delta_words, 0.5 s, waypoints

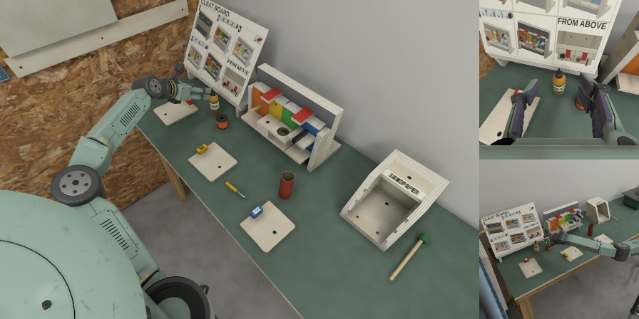R -175 618 823, 48 56 68, 82 0 -58, 70. Base. Camera 784, -2 79 62, 100 3 0

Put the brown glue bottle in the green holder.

R right 23 down 75 away 32 tipaway 0 B500500500
